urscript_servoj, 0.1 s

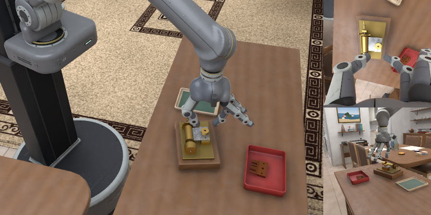R joints 4 40 6 82 -22 66 -51, 709 5 144, 1 1 -100, 81 59 1, 36, tips 0 -31 176, 30 119 162, 0 29 178, -30 124 157. Torso joints 731. Camera 977 -684 898, -38 61 -69, 85 53 0
servoj([0.0630, 0.7051, 0.1004, 1.4395, -0.3788, 1.1469, -0.8918])
rq_move(195)
set_thumb([0.000, -0.031, 0.176])
set_index([0.030, 0.119, 0.162])
set_middle([0.000, 0.029, 0.178])
set_ring([-0.030, 0.124, 0.157])
set_torso([0.731])

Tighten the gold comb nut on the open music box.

servoj([0.0615, 0.6789, 0.1015, 1.4579, -0.3797, 1.1562, -0.8923])
rq_move(128)
set_thumb([0.000, -0.055, 0.176])
set_index([0.030, 0.124, 0.157])
set_middle([0.000, 0.053, 0.178])
set_ring([-0.030, 0.125, 0.157])
